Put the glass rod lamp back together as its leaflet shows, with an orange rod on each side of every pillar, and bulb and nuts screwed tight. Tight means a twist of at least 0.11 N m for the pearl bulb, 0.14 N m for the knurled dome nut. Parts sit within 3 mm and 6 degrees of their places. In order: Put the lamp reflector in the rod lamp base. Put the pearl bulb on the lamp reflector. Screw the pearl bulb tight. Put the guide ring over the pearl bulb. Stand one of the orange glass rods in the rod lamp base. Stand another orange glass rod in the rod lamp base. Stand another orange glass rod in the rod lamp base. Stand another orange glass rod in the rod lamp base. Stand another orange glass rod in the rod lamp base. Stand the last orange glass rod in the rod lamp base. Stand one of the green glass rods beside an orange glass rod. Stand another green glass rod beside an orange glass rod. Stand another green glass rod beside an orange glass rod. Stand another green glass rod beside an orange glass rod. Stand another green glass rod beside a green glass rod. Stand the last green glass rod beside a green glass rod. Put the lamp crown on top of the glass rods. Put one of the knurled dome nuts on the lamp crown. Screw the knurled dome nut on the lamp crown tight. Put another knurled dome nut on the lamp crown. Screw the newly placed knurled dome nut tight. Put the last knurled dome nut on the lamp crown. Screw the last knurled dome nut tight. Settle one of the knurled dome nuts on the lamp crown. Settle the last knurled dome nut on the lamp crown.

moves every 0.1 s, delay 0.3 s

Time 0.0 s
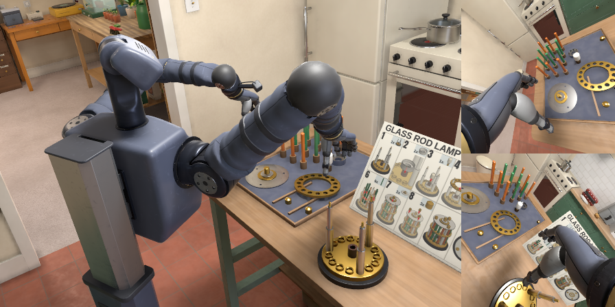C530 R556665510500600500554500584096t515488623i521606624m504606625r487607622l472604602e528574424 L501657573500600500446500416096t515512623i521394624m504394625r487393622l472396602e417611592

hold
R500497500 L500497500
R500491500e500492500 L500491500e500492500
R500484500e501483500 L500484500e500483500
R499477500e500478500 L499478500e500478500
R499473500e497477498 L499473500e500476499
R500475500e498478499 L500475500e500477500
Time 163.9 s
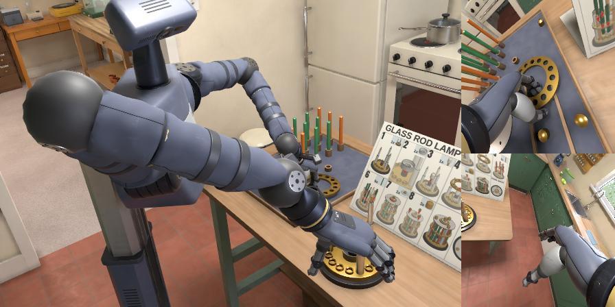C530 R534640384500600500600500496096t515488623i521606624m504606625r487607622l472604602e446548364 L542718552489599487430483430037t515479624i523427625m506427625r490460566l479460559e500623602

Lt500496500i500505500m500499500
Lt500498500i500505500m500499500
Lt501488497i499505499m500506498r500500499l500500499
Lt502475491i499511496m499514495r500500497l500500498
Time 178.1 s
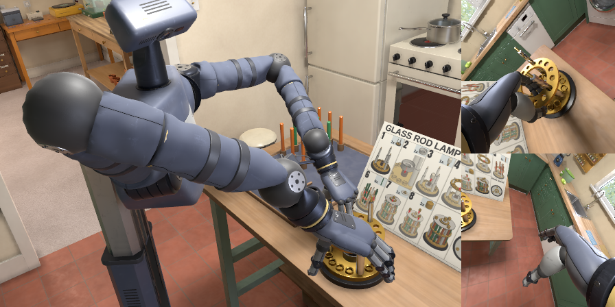C530 R534640384500600500600500496096t515488623i521606624m504606625r487607622l472604602e445549364 L553696485503600500456502590034t516478624i524428626m508429625r489458557l478458552e525615578

Lr500500504l500500502
Lr500500502l500500502
Lr500500502
Lr500500502
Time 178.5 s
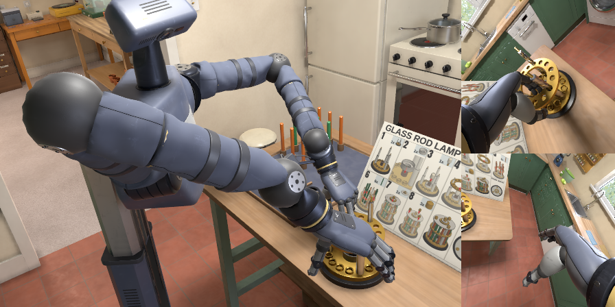C530 R534640384500600500600500496096t515488623i521606624m504606625r487607622l472604602e445549364 L553696485503600500456502590040t515481624i524426626m507426625r490459563l478460556e525615578

Lr500500502l500500502
L500499500r500501501
L500494500
L500488500l501501501
L500481500
L499475501
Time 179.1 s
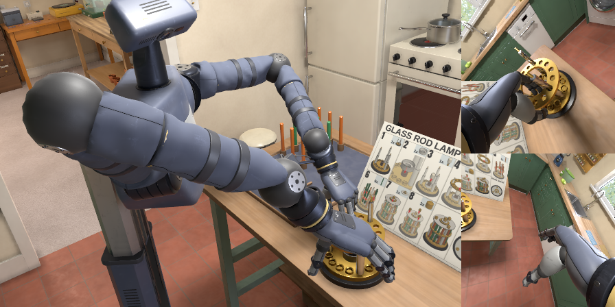C530 R534640384500600500600500496096t515488623i521606624m504606625r487607622l472604602e445549364 L553695485503600500456502590040t515481624i524426626m507426625r490460566l478460559e525615578

L500469501501500500500e499476503
Re500500500 L500465501
L500468500
L499475500
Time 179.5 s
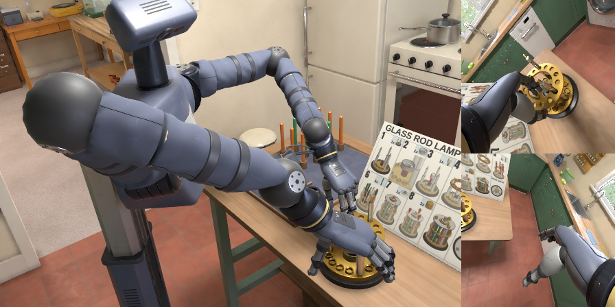C530 R534640384500600500600500496096t515488623i521606624m504606625r487607622l472604602e446548364 L553684485503600500456501590040t515481624i524426626m507426625r490460566l479461560e524607580

L500481499
L499488500e499490500
L500494500
hold
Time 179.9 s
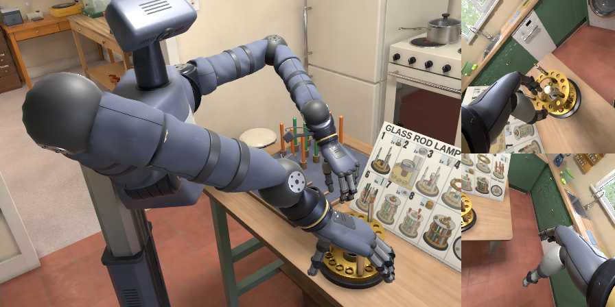C530 R534640384500600500600500496096t515488623i521606624m504606625r487607622l472604602e445549364 L553673485503600500456501590040t515481624i524426626m507426625r490460566l479461560e523601581

L500500500
hold
L500500501t500497500i500503500m500503500
L500500506500498500500t500494499m499503499l500500499
L499500513500496500500t500497500m500502500l499500500
L498500520500493500500t500494499i500503499m500503499l500500499
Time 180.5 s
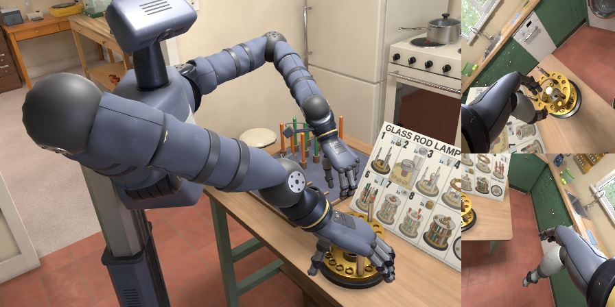C530 R534640384500600500600500496096t515488623i521606624m504606625r487607622l472604602e445549364 L553671485503600501456501590040t515481624i524426626m507426625r490460566l479461560e523599581

L497500526500491500500t500501501i500501500m500500501l500500501
L498500534500489500500
L500499539500487501500i500499500
L501499543500485501500t500501500
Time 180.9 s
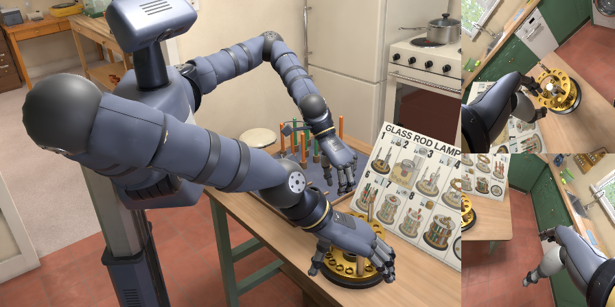C530 R534640384500600500600500496096t515488623i521606624m504606625r487607622l472604602e445549364 L553671492503600501449501586031t515475624i524430625m507429625r490460566l479461559e518600588

L501499544500485500500e469501529
L500499544500485500500l500500499
L499498544500485500500
L500499545500485501500
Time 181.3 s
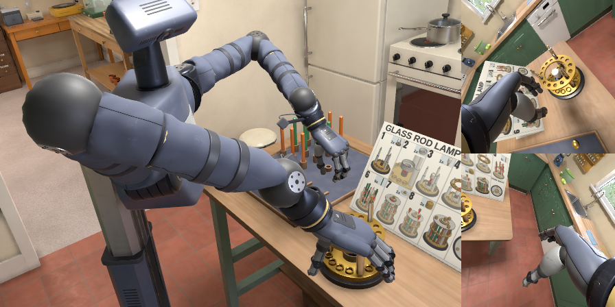C530 R534640384500600500600500496096t515488623i521606624m504606625r487607622l472604602e445549364 L552671506502600501435501576034t515478625i524429625m506428626r490460566l479461560e509601598

L500499546500485501500
L500499546501485500500
L500499545501485500500
L500500543500485500500
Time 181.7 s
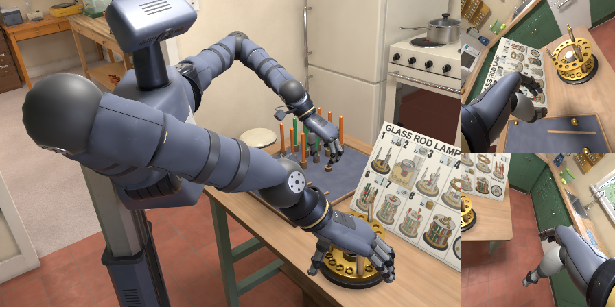C530 R534640384500600500600500496096t515488623i521606624m504606625r487607622l472604602e445549364 L552670529502600500417501556034t515478624i524429625m506428626r490460566l479461559e489603611

L499500543500485501500
L499499544500485501500
L499498544500485500500
L498500545500485500500
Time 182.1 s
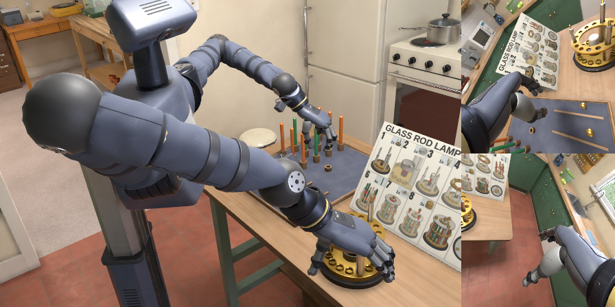C530 R534640384500600500600500496096t515488623i521606624m504606625r487607622l472604602e445549364 L551670546502600501408501539034t515478624i524429625m506428626r490460566l479461559e477605615

L498500546500485500500
L498499545500485500500
L498498543500485500500
L498499539500486500500
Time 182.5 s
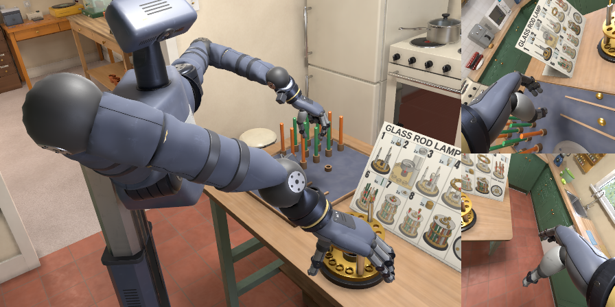C530 R534640384500600500600500496096t515488623i521606624m504606625r487607622l472604602e445549364 L550670568501600500401501514034t515478624i524429625m506428626r490460566l479461559e460607619

L498502536500488501500
L499508533500489501500e490504500
Re501499499 L501515529501490500500
L501522520501493500500e500502500
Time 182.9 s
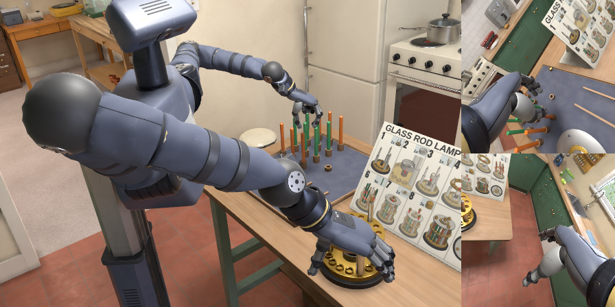C530 R534640384500600500600500496096t515488623i521606624m504606625r487607622l472604602e445549364 L548669584501600500400501495034t515478624i524429625m506428626r490460566l479461559e453608619

Re502498499 L500527511500496500500
L500527505e506502500
L499523501
L499518500
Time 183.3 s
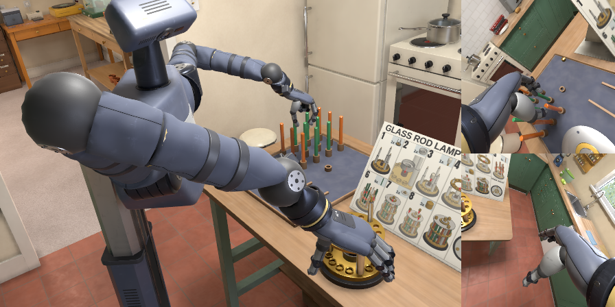C530 R534640384500600500600500496096t515488623i521606624m504606625r487607622l472604602e445549364 L548677597500600500402500480034t515478624i524429625m506428626r490460566l479461559e451609619

L499513500
L499507500
hold
hold
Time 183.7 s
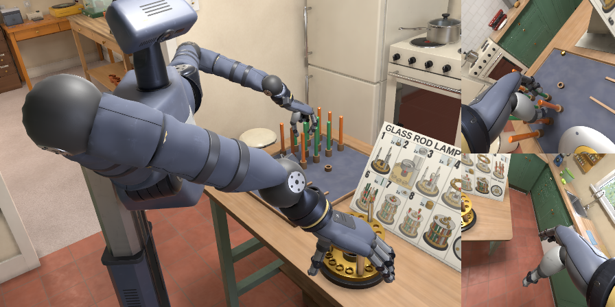C530 R534640384500600500600500496096t515488623i521606624m504606625r487607622l472604602e445549364 L548686598500600500402500479034t515478624i524429625m506428626r490460566l479461559e453609619

hold
L500500500
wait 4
L501500500
hold
hold
hold
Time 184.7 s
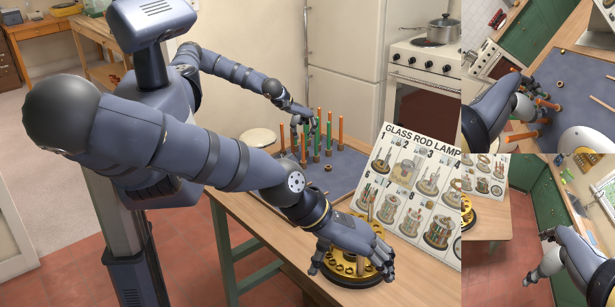C530 R534640384500600500600500496096t515488623i521606624m504606625r487607622l472604602e445549364 L548688598500600500402500479034t515478624i524429625m506428626r490460566l479461559e454609619

L498500501
L497500502500499500500
L498499502
hold
hold
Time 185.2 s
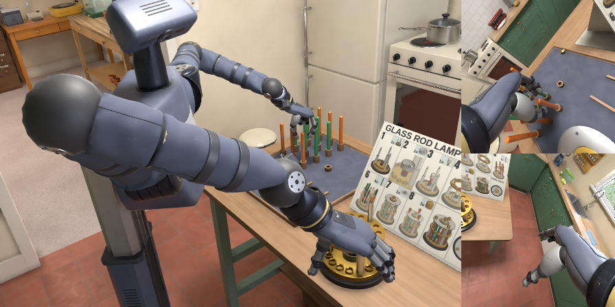C530 R534640384500600500600500496096t515488623i521606624m504606625r487607622l472604602e445549364 L547688598500600500402500479034t515478624i524429625m506428626r490460566l479461559e453609619

L500500500
Lt500495500i500503501m500505500
Li500504501m500506500
Lt500495500i500504500m500506499
Lt500495500i500507500m500506500
Lt500496500i500507500m500506500
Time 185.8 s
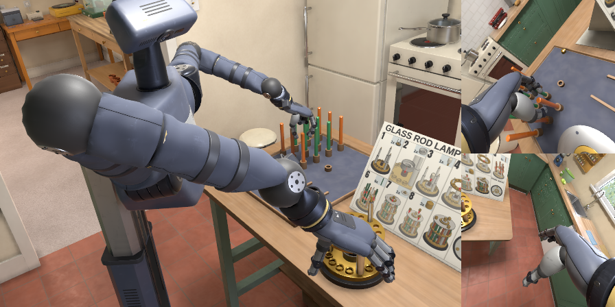C530 R534640384500600500600500496096t515488623i521606624m504606625r487607622l472604602e445549364 L547687598500600500402500478030t515476624i524430626m506431626r490460566l479461559e453609619

Lt500496500i500506500m500505500
Lt500496500i500507500m500506500
Lt500495500i500507500m500506500
Lt500495500i500506500m500506500
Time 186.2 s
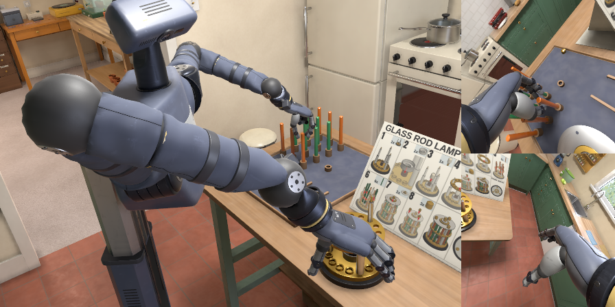C530 R534640384500600500600500496096t515488623i521606624m504606625r487607622l472604602e445549364 L547687598500600500402500478019t515470625i524436626m506437626r490460566l479461559e453609619

Lt500495500i500507500m500506500
Lt500496499i499503499m500502499
Lt501491497i499504498m500503497r500500498l500499498
Lt501488496i498504497m500504497r500500497l501500497
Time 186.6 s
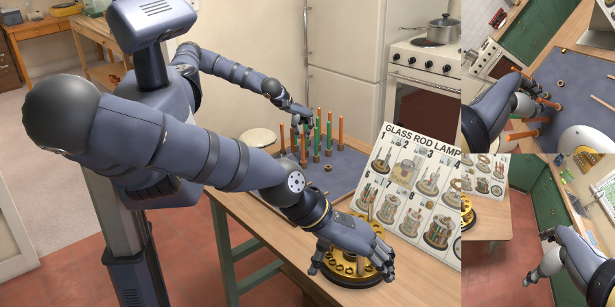C530 R534640384500600500600500496096t515488623i521606624m504606625r487607622l472604602e445549364 L547687598500600500402500478008t515467625i524444626m506443626r490460566l479461559e453609619

Lt501490497i500501498l501499497
Lt501492498m500503499r500500497l501499498
Lt501493498r500500497l500500498
Lm499504498l500500498
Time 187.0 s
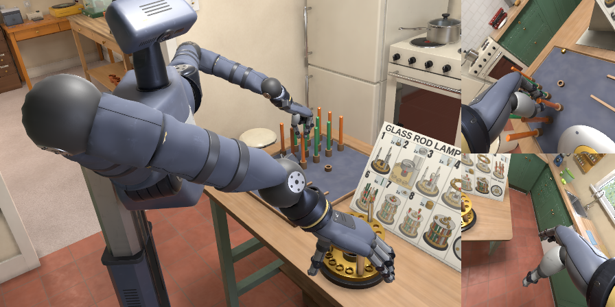C530 R534640384500600500600500496096t515488623i521606624m504606625r487607622l472604602e445549364 L547687598500600500402500478006t515466625i523446627m507444625r490460564l479461557e453609619

L500499500r500500497l500500498
L500494500
L499488500i499503499r500499498l500499498
L499482501r500499498
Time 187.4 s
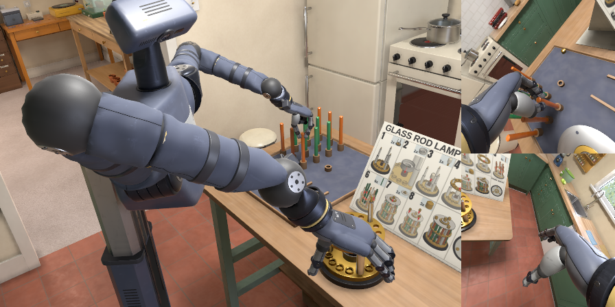C530 R534640384500600500600500496096t515488623i521606624m504606625r487607622l472604602e445549364 L547687598500600500402500478006t515465624i524445625m506444626r490460561l479460555e453609619

L498479501t500492498i499504499l500499498
L499478501r500499498
L500479501t500492497l500499499
L502477497m500505498r500499499
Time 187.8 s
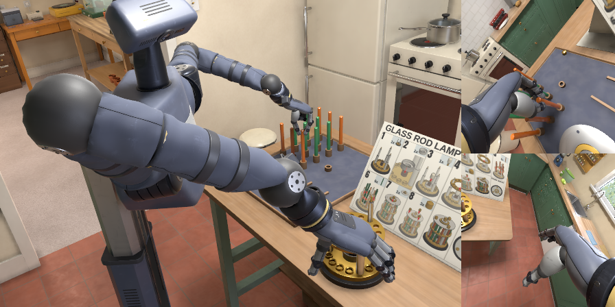C530 R534640384500600500600500496096t515488623i521606624m504606625r487607622l472604602e445549364 L547682599500600500402500478006t515465624i524445625m506444625r490459558l479459553e450609619

L503476491500501500500r500499499
L505479483i499504498
L507482477500502500500t501491497r499499499
L506484471
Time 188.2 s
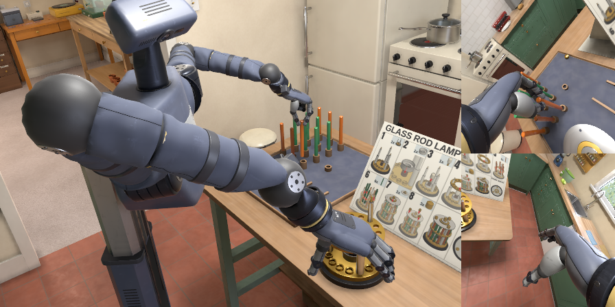C530 R534640384500600500600500496096t515488623i521606624m504606625r487607622l472604602e445549364 L547672598500600500402500478005t515465624i524445626m506444626r490458557l478458551e448609619

L504486467500502500500
L506484462500503500500
L507482459499503500500
L508482457499503500500e533490496
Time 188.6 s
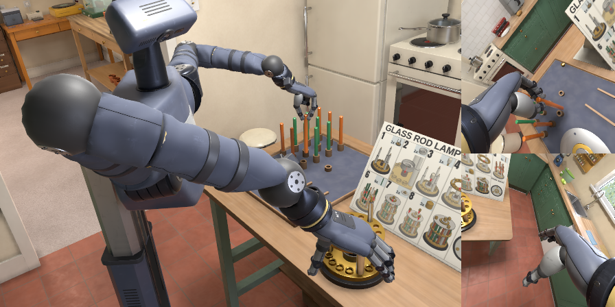C530 R534640384500600500600500496096t515488623i521606624m504606625r487607622l472604602e445549364 L550664587500600500402500481005t515465624i524445625m506444626r490457556l478458551e454608619

L508483457500503500500
L509483458500503500500e537486492
Re498503500 L509482459500503501500
L509480459500503500500e538483486
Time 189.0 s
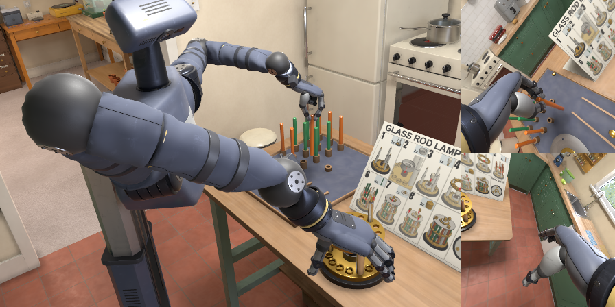C530 R534640384500600500600500496096t515488623i521606624m504606625r487607622l472604602e446548364 L553657569501600500401501485005t516465624i524445625m506444626r490457556l478458551e468604618

L508480458500503500500
L509477458500503500500
L509480457500503501500
L509480458500503500500
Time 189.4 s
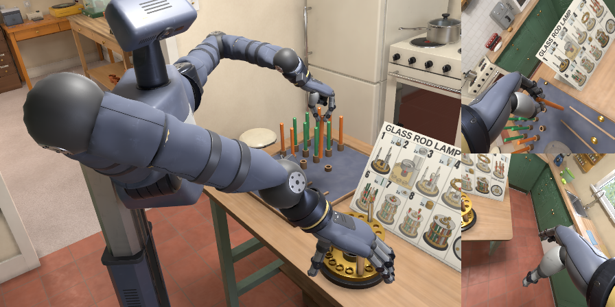C530 R534640384500600500600500496096t515488623i521606624m504606625r487607622l472604602e446548364 L558649551501600500401501490005t516465624i524445625m506444626r490457556l478458551e485597612

L509481459
L509482459499503500500e530482472
L509485458499503500500
L510488457500503499500
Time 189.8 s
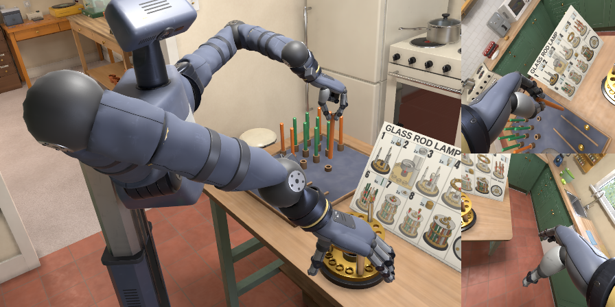C530 R534640384500600500600500496096t515488623i521606624m504606625r487607622l472604602e446548364 L562640533500600500400500494005t516465624i524445625m506444626r489457556l478458551e501590602

L510490456500503499500
L509492455
L508495456500502500500t500492498m500506497
L508498456500503500500e521492462
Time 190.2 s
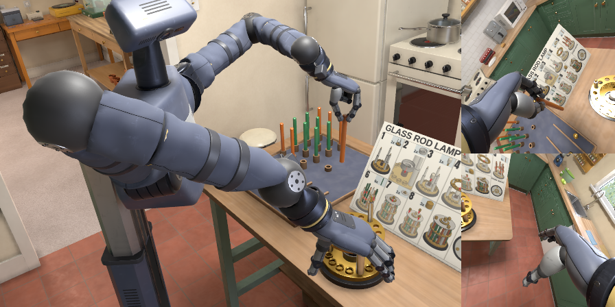C530 R534640384500600500600500496096t515488623i521606624m504606625r487607622l472604602e446548364 L566634517500600500400500498005t516465624i524445625m506444626r489457556l478458551e511585592

L509500456
L510500458499502499500
L509499460
L508500466500502500500
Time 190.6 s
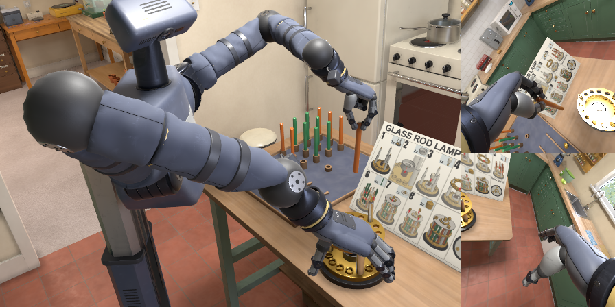C530 R534640384500600500600500496096t515488623i521606624m504606625r487607622l472604602e446548364 L571632495500600500400500502005t515465624i524446625m506444625r489457556l478458551e525581571

L506504472
L504511479
L502518486499501499500
L500523493
